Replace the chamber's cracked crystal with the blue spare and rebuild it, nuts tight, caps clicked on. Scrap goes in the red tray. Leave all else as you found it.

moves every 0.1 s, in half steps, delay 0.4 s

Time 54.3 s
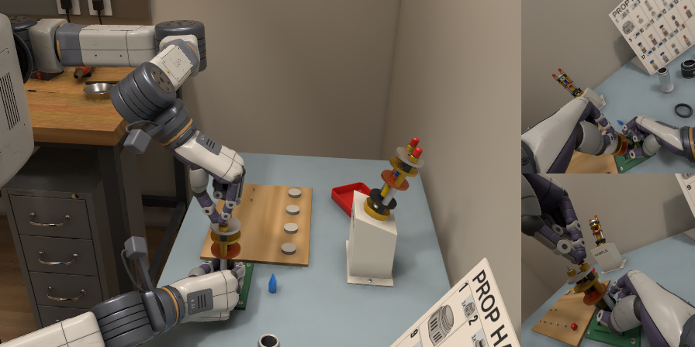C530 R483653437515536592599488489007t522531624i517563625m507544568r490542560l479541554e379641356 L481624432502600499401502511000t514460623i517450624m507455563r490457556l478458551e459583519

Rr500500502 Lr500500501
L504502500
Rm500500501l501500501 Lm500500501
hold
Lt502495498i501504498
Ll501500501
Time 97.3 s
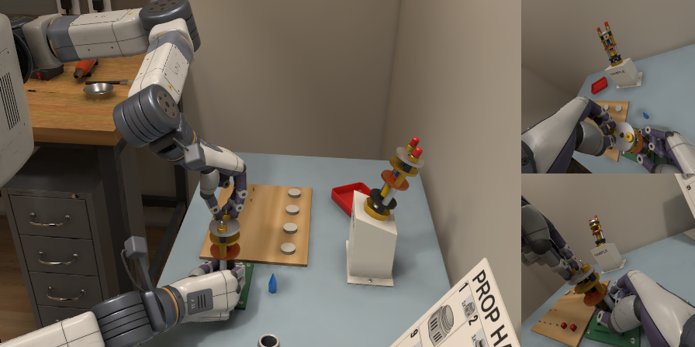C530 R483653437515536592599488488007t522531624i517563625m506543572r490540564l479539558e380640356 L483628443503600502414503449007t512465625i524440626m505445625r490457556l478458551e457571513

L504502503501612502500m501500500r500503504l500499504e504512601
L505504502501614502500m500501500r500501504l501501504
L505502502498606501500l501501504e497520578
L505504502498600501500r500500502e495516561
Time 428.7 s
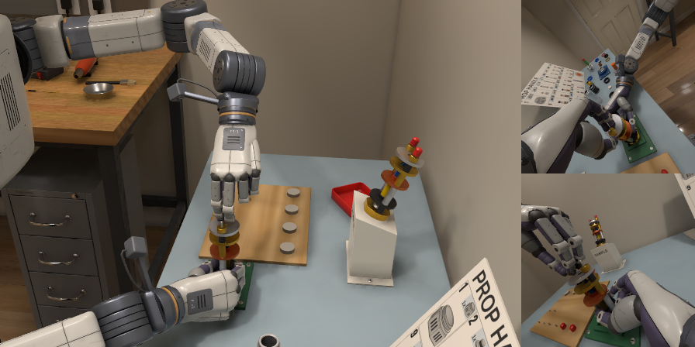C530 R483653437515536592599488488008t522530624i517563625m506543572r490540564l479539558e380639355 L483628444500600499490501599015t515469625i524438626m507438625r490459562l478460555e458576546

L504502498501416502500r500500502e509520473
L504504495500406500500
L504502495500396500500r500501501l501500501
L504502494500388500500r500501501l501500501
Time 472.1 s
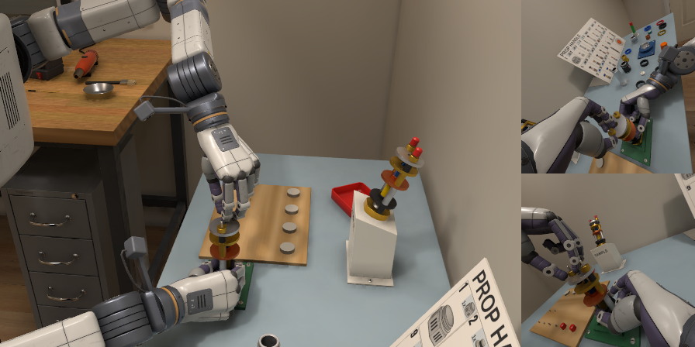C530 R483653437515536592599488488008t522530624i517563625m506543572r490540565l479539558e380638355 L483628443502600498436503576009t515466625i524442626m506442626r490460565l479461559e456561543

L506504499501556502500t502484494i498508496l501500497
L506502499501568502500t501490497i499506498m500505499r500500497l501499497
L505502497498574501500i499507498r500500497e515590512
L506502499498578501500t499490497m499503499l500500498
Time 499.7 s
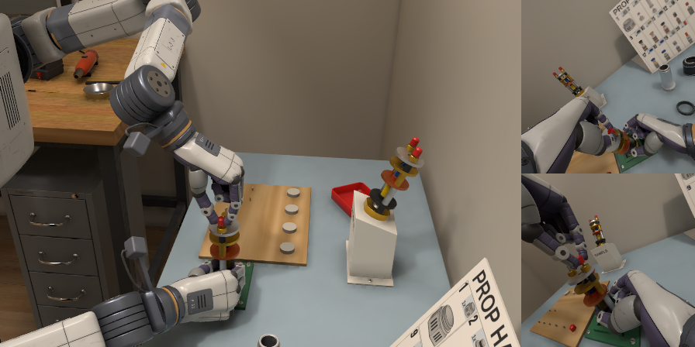C530 R483653437515536592599488489008t522530624i517563625m506543572r490540565l479539558e380638355 L481625434503600500401503511000t515462624i516440626m507456568r491460560l479461554e455560519

L504512500m500499498r500499499l500499499
L504514498t504476489r500499499l500499499
L504514498
L504514500
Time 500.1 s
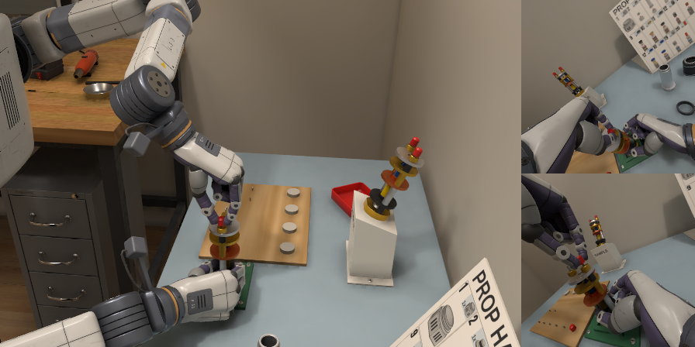C530 R483653437515536592599488488008t522530624i517563625m506543572r490540565l479539558e380638355 L481626434503600500401503511000t515461624i517441626m507456564r490459557l479459552e455561519

L504512500t506477490r500498499
hold
hold
L505514502t506474488i503527487
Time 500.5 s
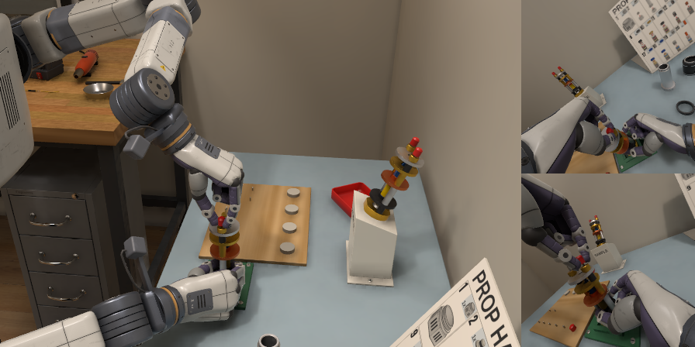C530 R483653437515536592599488488008t522531624i517563625m506543572r490540565l479539558e380638355 L481626434503600500401503511000t513461624i518442626m507455563r490458556l478458551e455561519

L504516503i503527486
Lt507473487
L505514504501500502500
hold
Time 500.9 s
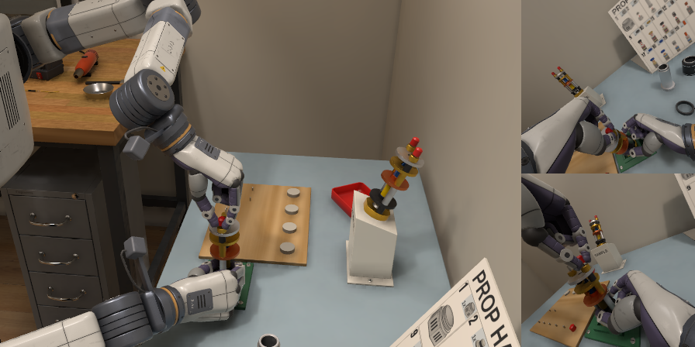C530 R483653437515536592599488488008t522531624i517563625m506543572r490540565l479539558e380638355 L481627433503600500401503511000t514460624i518443625m507455563r490457556l478458551e455561518

L505512504t500477488
hold
L505510504t499483492i503520491m500500499
L506508499t498487494i502516493
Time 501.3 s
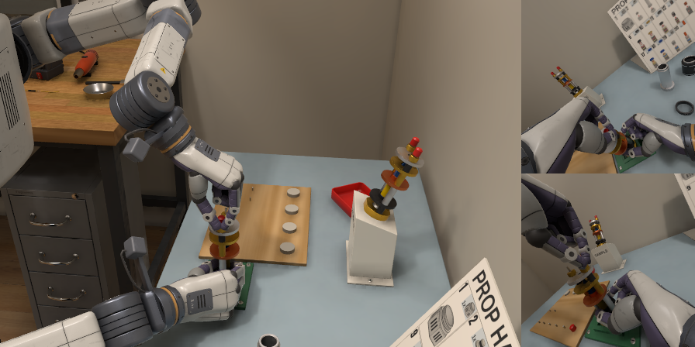C530 R483653437515536592599488488008t522530624i517563625m506543572r490540565l479539558e380638355 L481627433503600499401503512000t519457623i517445625m507455563r490456556l478458551e456562518

L507506496t498490496i502512495
L508504494t498492497i502510496
L506502495t498494498i501508497
Lt497497499i500505498
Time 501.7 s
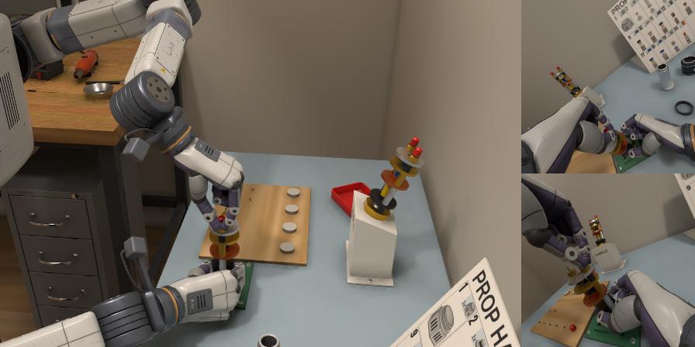C530 R483653437515536592599488488008t522530624i517563625m506543572r490540565l479539558e380638355 L481627433503600500401503512000t518457623i516445625m507455563r490456556l478458551e455562518

Lt498498499i500503499
hold
Lt498499499i500502499
Lt498499500
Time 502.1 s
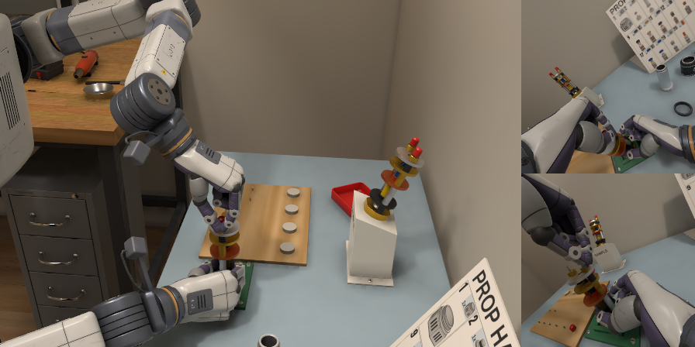C530 R483653437515536592599488488008t522530624i517563625m506543572r490540565l479539558e380638355 L482627432502600500401502511000t518455622i517447623m507455562r490456556l478458551e455562517

L506502499m500500501
L507502496t498499500i500501500r500501501
L505502493l500500501
Lt499501500i500498501m500500502r500501502e503510496
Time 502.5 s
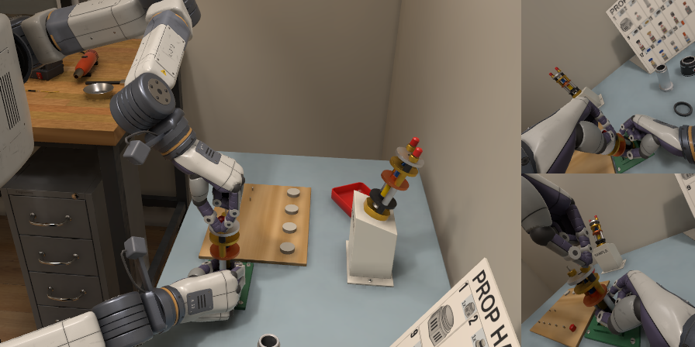C530 R483653437515536592599488488008t522530624i517563625m506543572r490540565l479539558e380638355 L482627432502600500401502511000t518456622i517448623m507455562r490456556l478458551e455562517

L504502495t499500500i500501500l500501502
Lt499500501i500500501m499501511r500502509l501503508
Li500501501
L504504498i500502501
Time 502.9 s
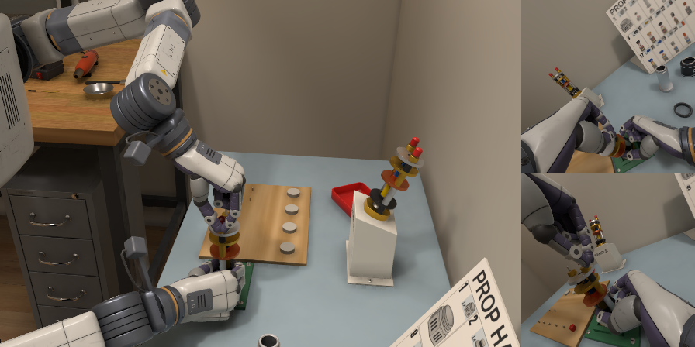C530 R483653437515536592599488488008t522530624i517563625m506543572r490540565l479539558e380638355 L482627431503600500401502511000t516457623i517447624m507455563r490457556l478458551e455562516

Li500504500
L504500498t500497499i500504499
L504496498t500491498i501508497m501500497r500500498l500499498
L504488498t500494498i501505498r500500497l501500497
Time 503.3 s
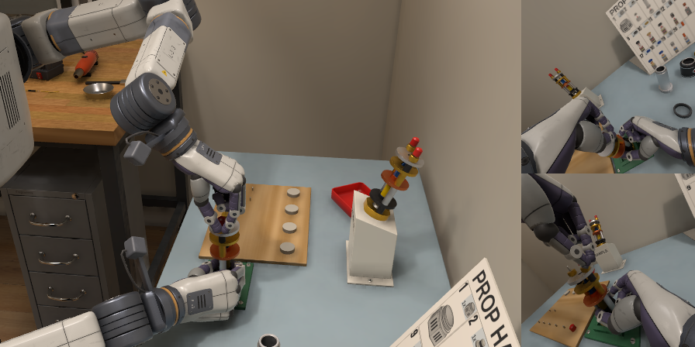C530 R483653437515536592599488488008t522530624i517563625m506543572r490540565l479539558e380638355 L482627431502600500401502511000t515459624i516445626m506457574r490459565l479461559e456564516

L504484500m500500497
L504482500m500500497r500500497l500500498
L504482500m500500497r500499498l500499498
L504486498
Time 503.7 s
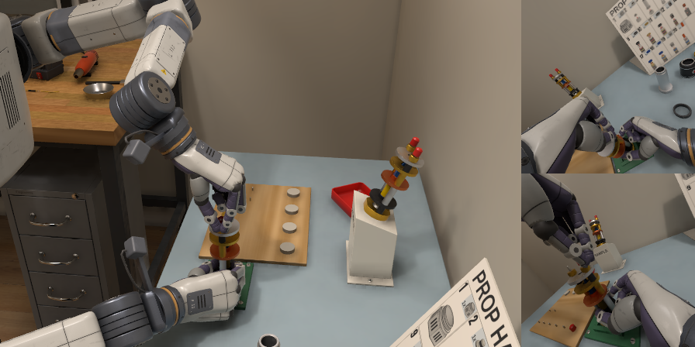C530 R483653437515536592599488488008t522530624i517563625m506543572r490540565l479539558e380638355 L482626431503600500401503511000t515458624i516447626m506456572r490459564l479461558e455563516

L504488498i501504499l500499499
hold
Lt500496499
hold
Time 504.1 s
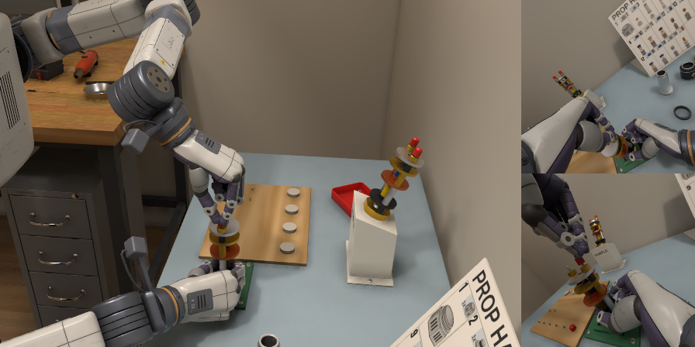C530 R483653437515536592599488488008t522530624i517563625m506543572r490540565l479539558e380638355 L482622431502600500401502511000t515458624i516447626m506456569r490459561l479460556e455562516

hold
L506498499
L504492500i500503499
L505486504t500501499i500500499m500500501r500500501l500500501
L505488511t500509500i499493500m500500504r500501503l500501502
L507496519t500514500i499488500m500500506r500501505l500502503
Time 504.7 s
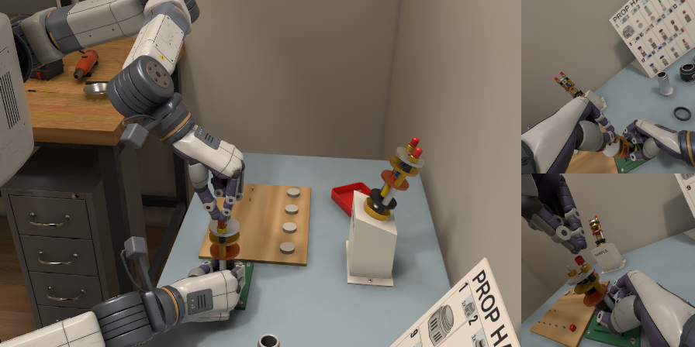C530 R483653437515536592599488488008t522530624i517563625m506543572r490540565l479539558e380638355 L482621431502600500401502511000t515458624i517446626m507456568r490459561l479460555e455561516

L506506521r500501503l501501503
L505516515i499493500r500500502l500500502
L505522506
L504520500l500500501
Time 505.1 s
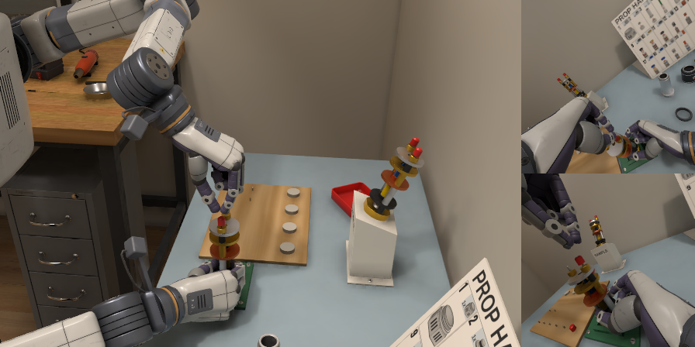C530 R483653437515536592599488488008t522530624i517563625m506543572r490540565l479539558e380638355 L482618433503600500401503511001t515465624i516441626m507457572r490460564l478461557e455559519

L505514497
L504508498e499498498
L504506500e498496501
L504504500t500499500e498496501
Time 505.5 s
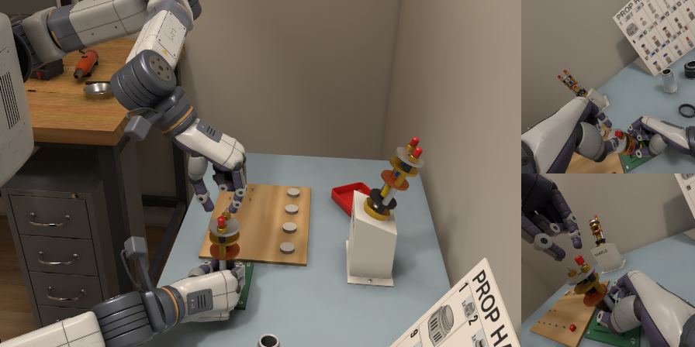C530 R483653437515536592599488488008t522530624i517563625m506543572r490540565l479539558e380638355 L482621435502600500401502511011t515472624i515434626m507456575r490460566l478461559e456561521

hold
hold
hold
L504508498
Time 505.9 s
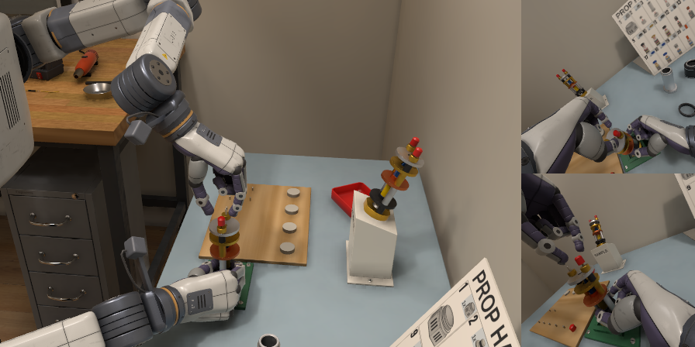C530 R483653437515536592599488488008t522530624i517563625m506543572r490540565l479539558e380638355 L482622435502600500401503511011t515472624i515434626m507456575r490460566l479461559e455561520

L503514496
L503518496
L504518498
L504514500
L504512500
hold
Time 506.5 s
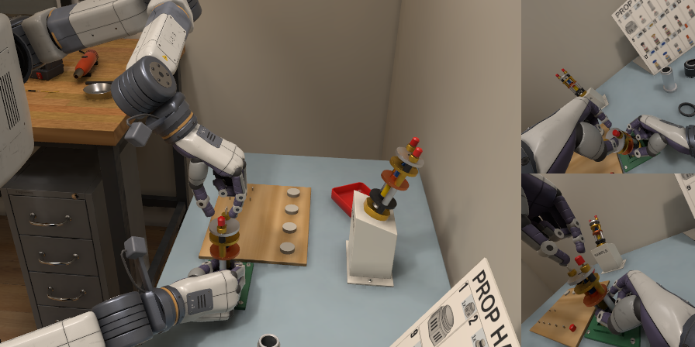C530 R483653437515536592599488488008t522530624i517563625m506543572r490540565l479539558e380638355 L482623435503600500401503511011t515471624i515434626m507456575r490460566l479461559e456562520

hold
hold
Lt500496500i500505500
hold
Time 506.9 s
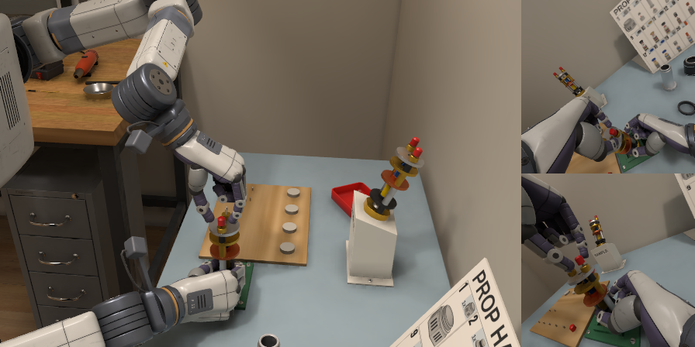C530 R483653437515536592599488488008t522530624i517563625m506543572r490540565l479539558e380638355 L482625435502600500401502511011t515471624i515434626m507456575r490460566l479461559e456563520

Lt500496500i500505500
Lt500496500i501505500
Lt500496500i501505500
Lt500496500i501505500
Lt500496500i500501500
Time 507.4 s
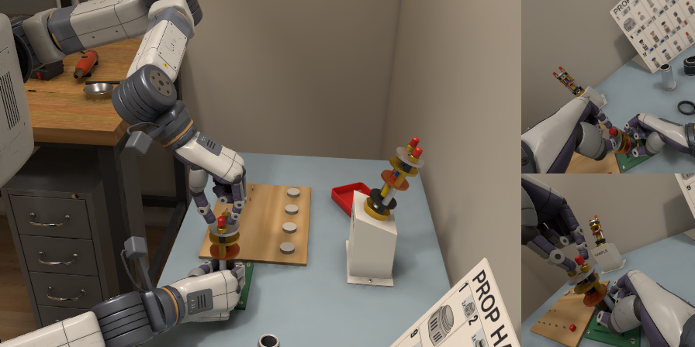C530 R483653437515536592599488488008t522530624i517563625m506543572r490540565l479539558e380638355 L482625435502600500401502511005t515468624i515438626m507456575r490460566l479461559e456563520

Lt500497499i500505498m500500499
Lt500493497i501510496m500500497r500500498l500499498
Lt501490496i502514495r500500497l501500497
Lt501489496m500500497l501499497
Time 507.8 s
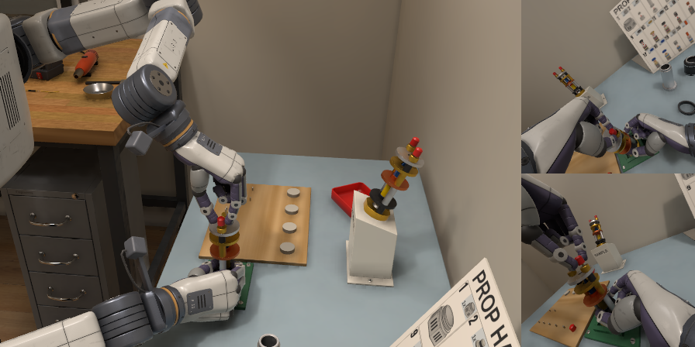C530 R483653437515536592599488488008t522530624i517563625m506543572r490540565l479539558e380638355 L482625435503600500401503511001t515465625i516441626m507456575r490460566l479461559e456563520

Lm500500497r500500497l501499497
Lm500500497r500500497
Lt501494498i501508497m500500497l500500498
Lt501496499i501506498m500500497r500500497l500500498
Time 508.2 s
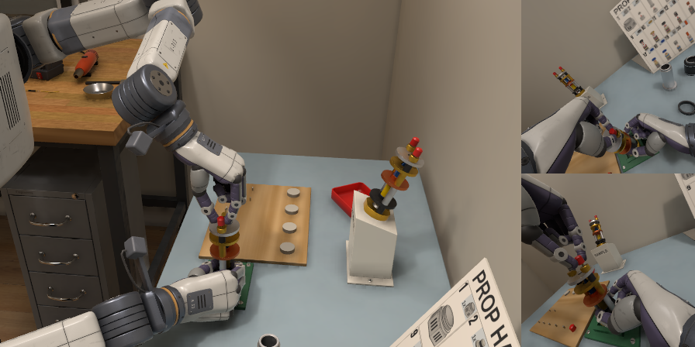C530 R483653437515536592599488488008t522530624i517563625m506543572r490540565l479539558e380638355 L482625435503600500401503511000t515464624i516443625m507456572r490460564l479461557e456563520

Li501507498m500500497
Lt501494499i501508498m500500497r499499498l500499498
Lm500500497
Lt502493498m500499498r499499499
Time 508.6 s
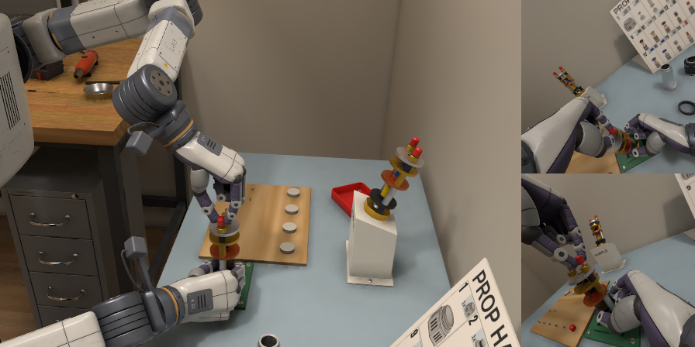C530 R483653437515536592599488488008t522530624i517563625m506543572r490540565l479539558e380638355 L482625435502600500401503511000t515464624i516443625m507456568r491460561l479460555e456563520

Lr500499499
hold
hold
Lt501490497i502513495r500499499
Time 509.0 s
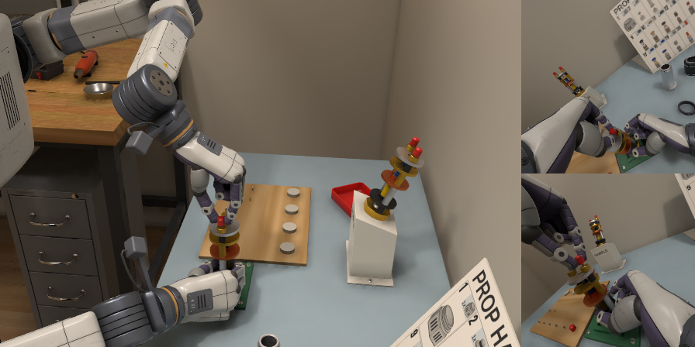C530 R483653437515536592599488488008t522530624i517563625m506543572r490540565l479539558e380638355 L482625435503600500401503511000t515464624i516443626m507456565r490459558l479459552e456563520

L504506500t502489496i503514494m500500499l500499499
L504508500t502487496i503515494r500499498
L504512498t502484495i503517494
L504514498t503481493i503520492m500500499
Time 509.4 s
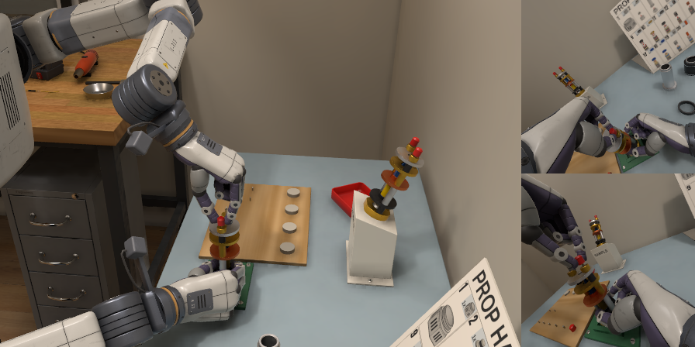C530 R483653437515536592599488488008t522530624i517563625m506543572r490540565l479539558e380638355 L482625435502600500401502511000t515464624i516443626m507455564r490458558l479459552e456563520

L504514498t503479492i503522491
L504516498t505477490i505525488
L503516496t506475489i505527487
Lt508475488i505528485
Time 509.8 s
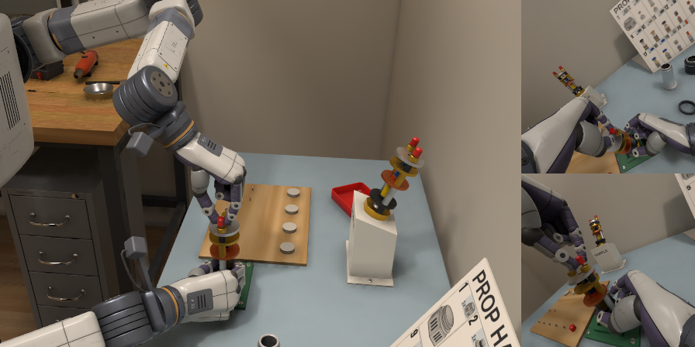C530 R483653437515536592599488488008t522530624i517563625m506543572r490540565l479539558e380638355 L482626435503600500401503511000t514462624i517444626m507455563r490457556l478458551e456563520

Lt506482491i505523487
hold
Lt504506504i499494502m499501512r500503510l501503508
Lt505505505
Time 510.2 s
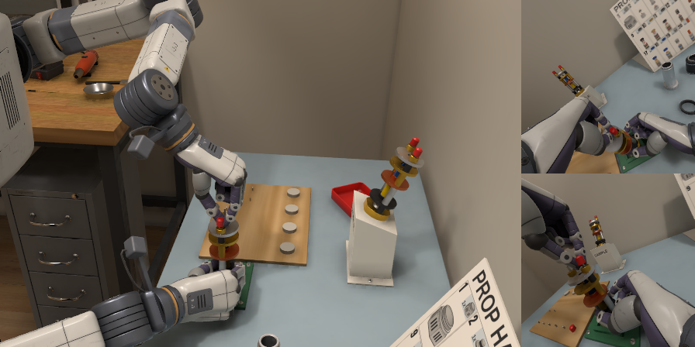C530 R483653437515536592599488488008t522530624i517562625m506543572r490540565l479539558e380638355 L483628435503600500401503511000t512453620i517450624m507455563r490457556l478458551e456564520

L500506496t506504504
L504506498t504499500i501504499m500500502
L510506502t504497498i501507498m500500497r500500497l500500498
L513506503t504495498i502508498
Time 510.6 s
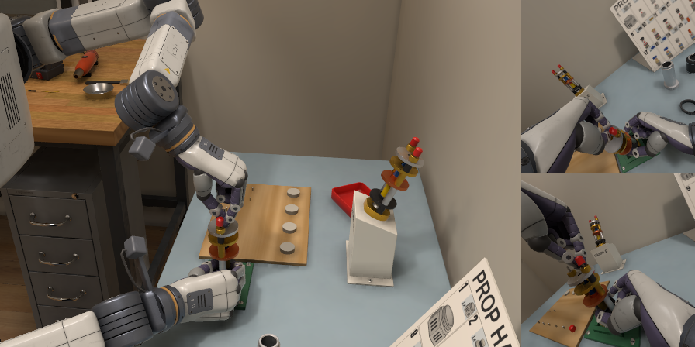C530 R483653437515536592599488488008t522530624i517562625m506543572r490540565l479539558e380638355 L483628435503600500401503511000t510455621i517447625m506456568r490459560l479460555e456564520

L513504503i501507498m500500497
Lm500500497r500500497l501499498
Lt502495499i500504499m500500497l501499498
Lt502497499i500502499m500500497l500499498
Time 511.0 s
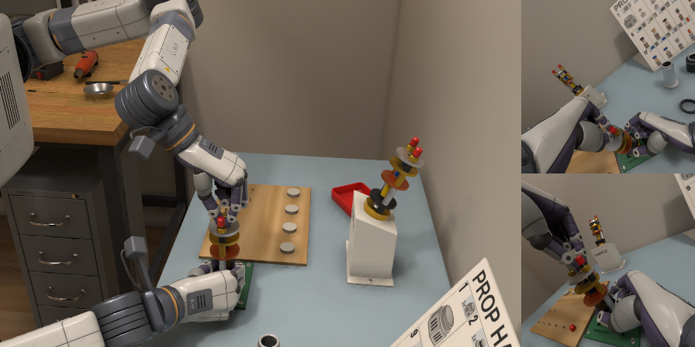C530 R483653437515536592599488488008t522530624i517563625m506543572r490540565l479539558e380638355 L483628436503600500401503511000t513458624i517447625m506456572r490460564l479461558e457564521

Lt502496499i500503499r500499499
Lt503495499i501504499
Lt503494498i501505498m500500499r500499499l500499499
L504500498t503493498i501506498m500500498r500499498l500499498
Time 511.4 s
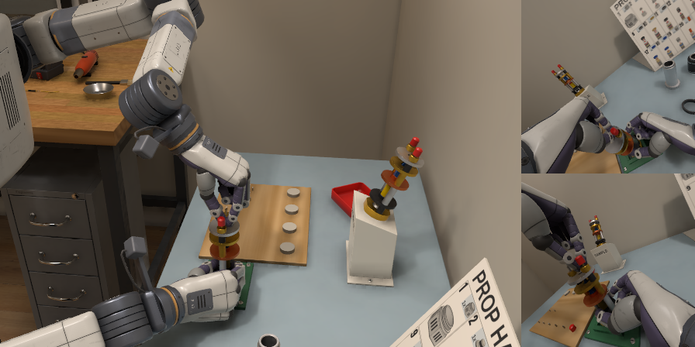C530 R483653437515536592599488488008t522530624i517563625m506543572r490540565l479539558e380638355 L484628436502600500401502511000t513459624i517448625m506456569r490460561l479460555e457564522

L504498498i501506498m500499498
L504498498t503494498i501505498m500499498
Lt502496499i500503499m501500500
Lt502497499m500501501r500500501l501501501
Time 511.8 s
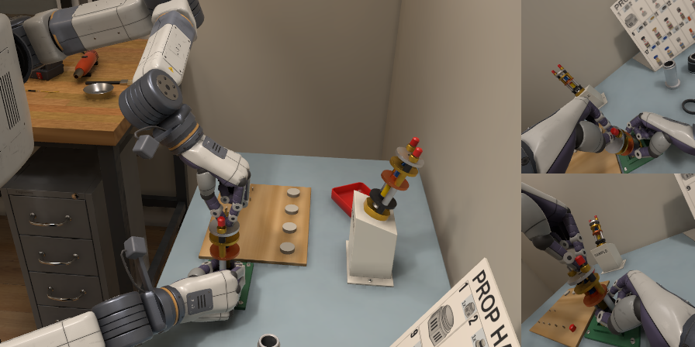C530 R483653437515536592599488488008t522530624i517563625m506543572r490540565l479539558e380638355 L484628436502600500401502511000t513458624i517448625m506456567r490459560l478459554e457564522

Li500502499m500501502
L504502500r500500502l500501502
L504498500l500500501
L504492500m500500501
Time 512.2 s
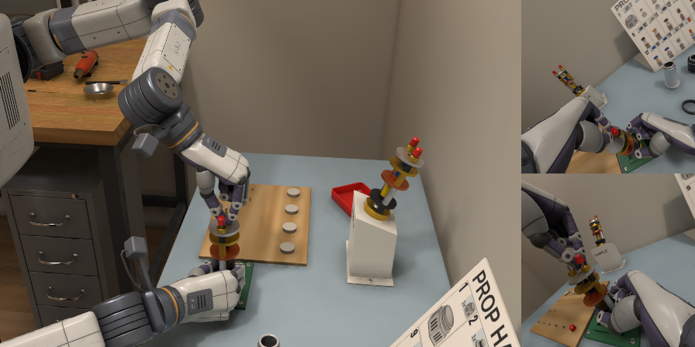C530 R483653437515536592599488488008t522530624i517563625m506543572r490540565l479539558e380638355 L484627436503600500401503511000t513458624i517448625m506456566r490459558l478459553e457564522

L504486498
L504484498
L504482498t502497499
L506484499
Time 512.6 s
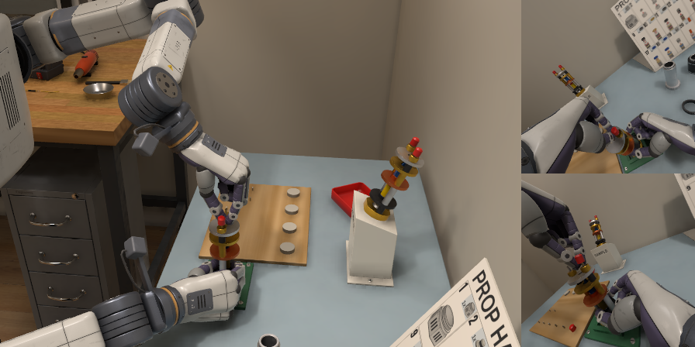C530 R483653437515536592599488488008t522530624i517563625m506543572r490540565l479539558e380638355 L484626436503600500401503511000t513459624i517447625m506456567r490459560l478460554e456563522

L506488499
L504494500
hold
hold
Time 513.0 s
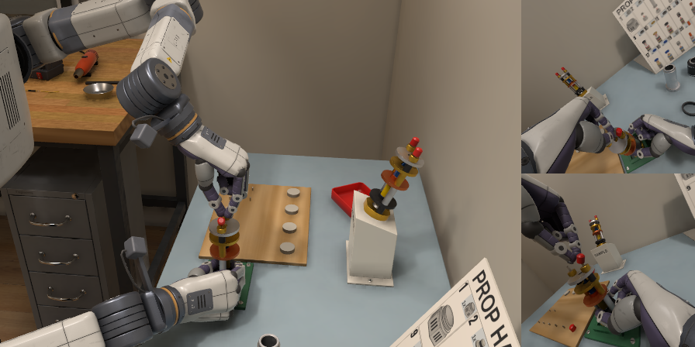C530 R483653437515536592599488488008t522530624i517563625m506543572r490540565l479539558e380638355 L483622436503600500401503511000t513459624i517447625m506456568r490459560l479460554e456562522

hold
L506496499
L505490497t502498499
L501486493t501502499i500498500m500500502r500500501l500500501
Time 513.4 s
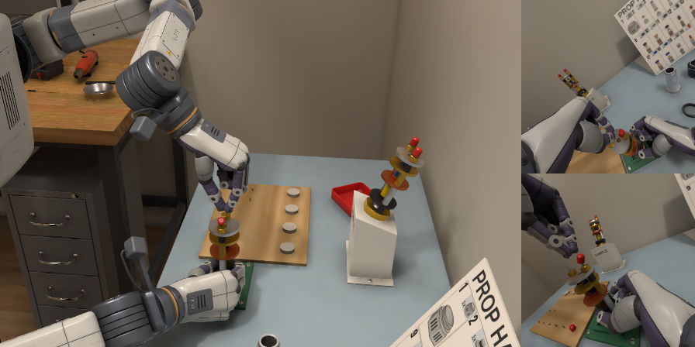C530 R483653437515536592599488488008t522530624i517563625m506543572r490540565l479539558e380638355 L483621436503600500401503511000t513459624i517447625m506456568r490459560l479460554e456561522

L497492490t501509500i499492501m500501503r500501503l500500502
L497504490t501513501i499487501m500502504r500502504
L498518492m500501504l500500502
L500522496i499493500m500500502r500500502l500500502
L504518498m500499502r500500502
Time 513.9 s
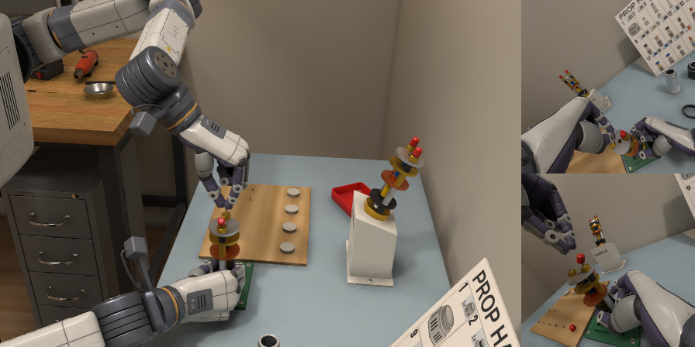C530 R483653437515536592599488488008t522530624i517563625m506543572r490540565l479539558e380638355 L483618436502600500401502511000t514460623i517447625m506456569r490459561l478460555e455560522

L506512499m500499501
Lm500499501r500500501l501501502
Lt500499500
L504504498
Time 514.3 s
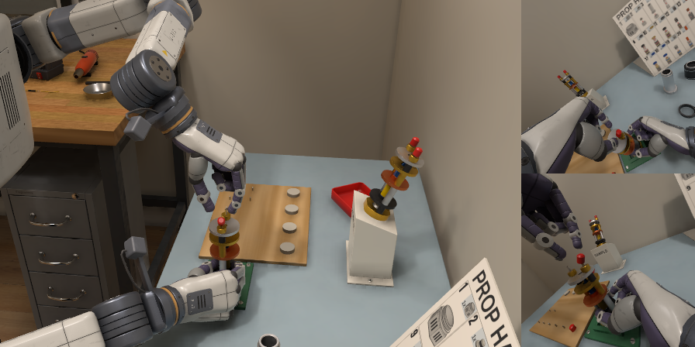C530 R483653437515536592599488488008t522530624i517563625m506543572r490540565l479539558e380638355 L482621435503600500401503511010t515472624i516435626m506457573r491460565l478460558e456561520

hold
hold
L504502500
L504504498500496500500
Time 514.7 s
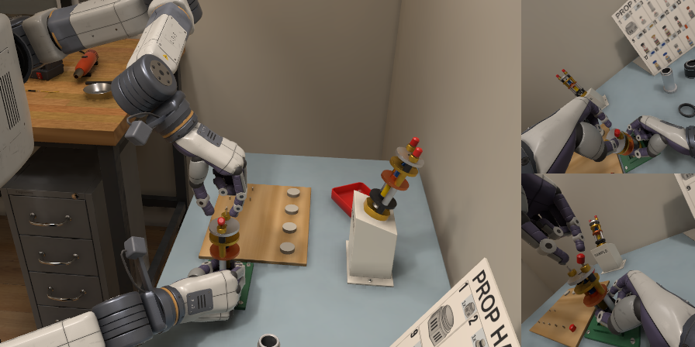C530 R483653437515536592599488488008t522530624i517563625m506543572r490540565l479539558e380638355 L482622434503600500401503511011t515471624i515434626m506456574r491460566l479461560e456562520

L504506495500486500500e495494482
L504510494501478502500
L504510491501474502500
L504514494500480500500e502522477
L504514495500490500500e506530490
L504514500e508530503
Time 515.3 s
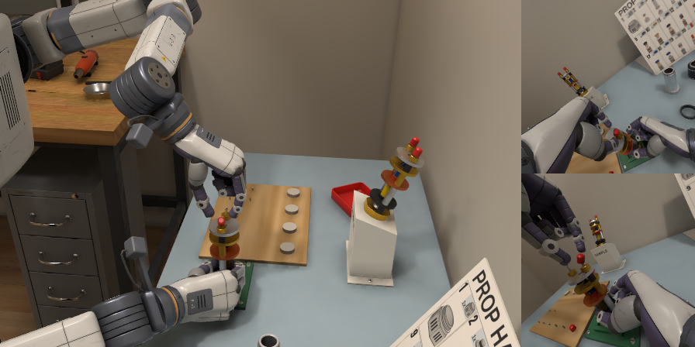C530 R483653437515536592599488488008t522530624i517563625m506543572r490540565l479539558e380638355 L482622434502600500400502503011t515471624i515434626m506456574r491460566l479461560e455561517

L504510500e506522504
L504510500e505520502
Le503510501
hold
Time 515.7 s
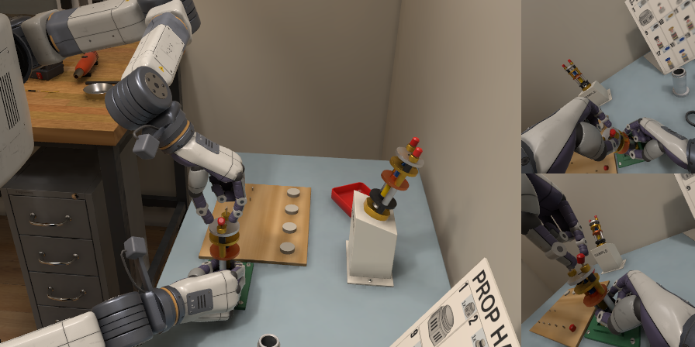C530 R483653437515536592599488488008t522530624i517563625m506543572r490540565l479539558e380638355 L482624433502600500400502494011t515471624i515434626m506456574r491460566l479461560e456566515

hold
Lt500495500i500504500
hold
Lt500495500i500505500
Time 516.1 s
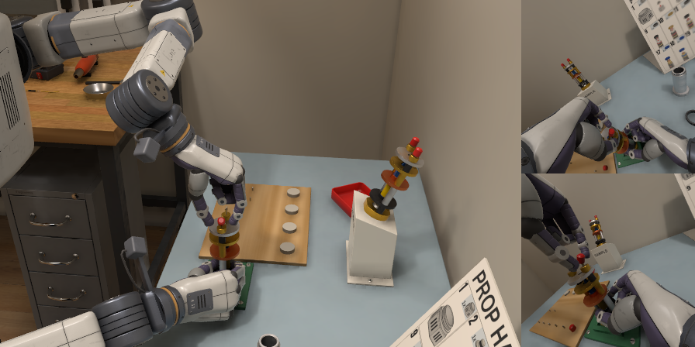C530 R483653437515536592599488488008t522530624i517563625m506543572r490540565l479539558e380638355 L482625433502600500400502494011t515471624i515434626m506456574r491460566l479461560e457568515

Lt500495500i500505500
Lt500495500i500505500
Lt500495500i501505500
Lt500499499i500502499
Lt501494498i501506498m500500499r499499499l500500499
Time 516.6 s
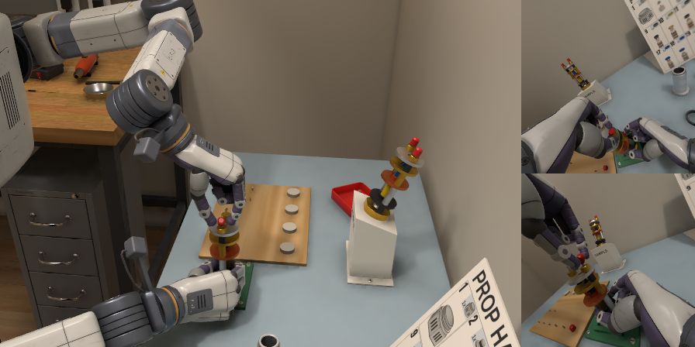C530 R483653437515536592599488488008t522530624i517563625m506543572r490540565l479539558e380638355 L482625433502600500400502494004t515466625i515438626m506456574r491460566l479461560e457568515

Lt501492497i501508497m500500497r500500497l500500497
hold
Lm500500497r500500497
Lm500500497r500500497l501500498
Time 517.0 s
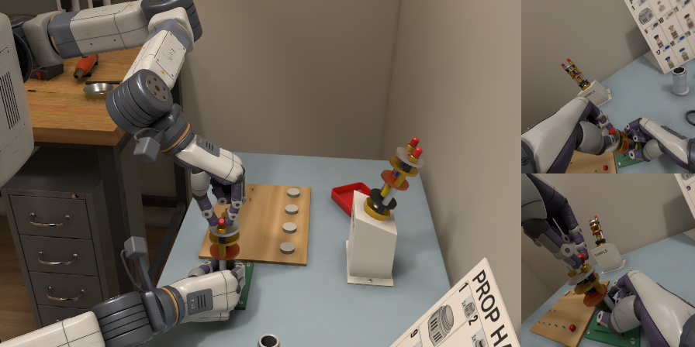C530 R483653437515536592599488488008t522530624i517563625m506543572r490540565l479539558e380638355 L482625433502600500400502494001t515464625i516441626m506456574r491460566l479461560e457568515

Lm500500497r500500497l501499498
hold
Lm500500497r500499497l500500498
L504502500498500501500
